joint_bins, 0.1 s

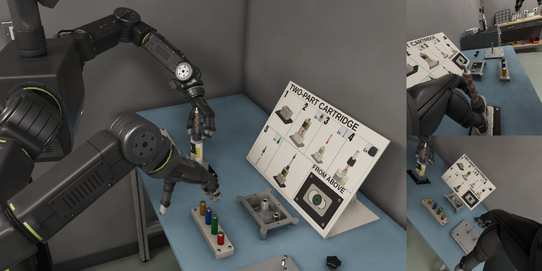R joints 135 104 -113 133 -88 75 -173, 371 -343 284, 0 0 -100, 91 42 0, 81, tips 13 -10 103, 18 89 104, 3 90 105, -11 90 102, -24 88 86. L joints 100 63 -121 112 118 -29 -6, 445 157 139, -30 -34 -89, -76 65 0, 42, tips 13 -12 105, 19 -66 105, 5 -66 106, -8 -34 52, -18 -33 48. Torso joints 754. Camera 329 -943 772, 11 86 -50, 99 -12 0

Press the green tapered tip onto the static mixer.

128 128 128 128 128 128 128 255 128 128 128 128 128 128 128 128 128 128 128 128 128 128 128 128 128 128 128 128 128 128 132 128 128 128 128 128 128 128 128 128 128 128 129 128 128 128 128
